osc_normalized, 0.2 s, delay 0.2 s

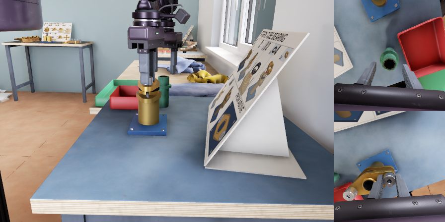R 438 -53 147, 0 0 -100, -34 -94 0, 26. L 479 187 130, 0 0 -100, -87 49 0, 58. Base. Camera 474 -697 273, 2 95 -31, 100 -1 2

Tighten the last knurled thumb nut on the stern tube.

[0.000, 0.000, 0.000, -0.001, -0.001, -0.691, 1.00, 0.000, -0.002, 0.000, 0.000, 0.000, 0.000, -0.05, 0.000, 0.000, 0.000]
